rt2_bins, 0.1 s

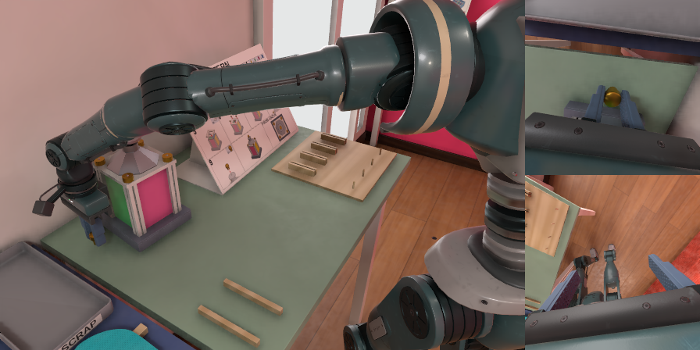R 357 -215 371, 0 0 -100, 0 -100 0, 110. L 226 749 34, 0 0 -100, 74 67 -1, 25. Base. Camera -458 493 614, 82 -12 -55, -15 -99 0

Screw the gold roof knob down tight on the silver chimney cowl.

0 128 128 128 128 128 128 0 128 129 141 128 128 128 213 128 128 128
